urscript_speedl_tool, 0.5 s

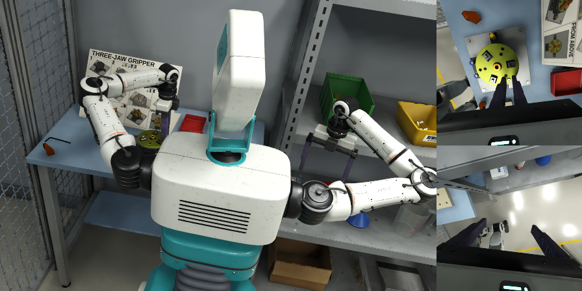R 448 786 997, 0 100 0, 88 0 -47, 128. L -106 869 1262, 0 100 0, 17 0 98, 16. Base. Camera 969, 7 58 81, 99 -12 0

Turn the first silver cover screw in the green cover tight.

speedl(in_tool([0.000, 0.000, 0.000, 0.00, 0.00, 0.00]), a=5) # right
rq_move(0) # right
speedl(in_tool([-0.001, 0.001, 0.000, 0.00, 0.00, -2.21]), a=5) # left
rq_move(222) # left
set_base([0.000, 0.000, 0.000])
